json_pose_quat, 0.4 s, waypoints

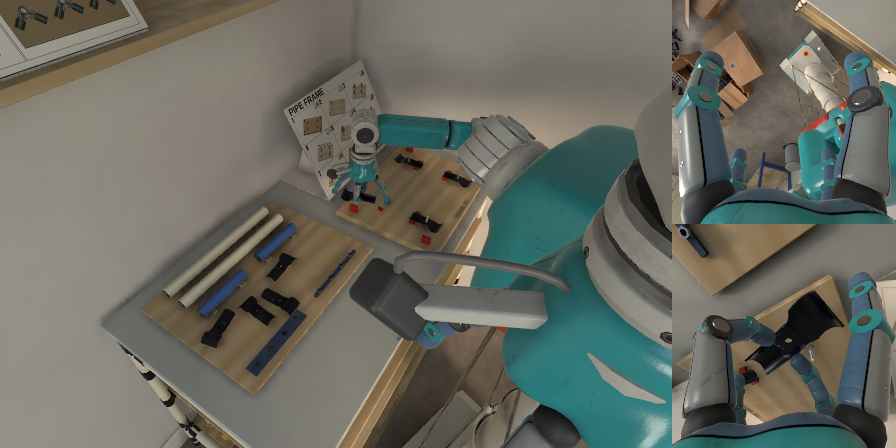R -36 -629 907, -1 0 -100, -85 -53 1, 25, tips 0 -20 111, 75 0 122, 0 19 112, -76 0 122. L 417 -16 1393, 0 0 -100, 0 -100 0, 126, tips 0 73 123, 73 0 123, 0 -73 123, -73 0 123. Base. Camera 546 -26 1616, -45 -55 -70, -78 63 0
{"right": {"position": [-0.036, -0.629, 0.907], "rotation": [0.003, 0.876, -0.483, -0.003], "gripper": 0.025, "thumb": [0.000, -0.020, 0.111], "index": [0.075, 0.000, 0.122], "middle": [0.000, 0.019, 0.112], "ring": [-0.076, 0.000, 0.122]}, "left": {"position": [0.417, -0.016, 1.393], "rotation": [0.001, -1.000, 0.000, 0.002], "gripper": 0.126, "thumb": [0.000, 0.073, 0.123], "index": [0.073, 0.000, 0.123], "middle": [0.000, -0.073, 0.123], "ring": [-0.073, 0.000, 0.123]}, "base": [0.000, 0.000, 0.000]}

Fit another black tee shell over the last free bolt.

{"right": {"position": [-0.122, -0.653, 0.876], "rotation": [0.004, 0.807, -0.590, -0.002], "gripper": 0.010, "thumb": [0.000, -0.011, 0.105], "middle": [0.000, 0.005, 0.103]}}
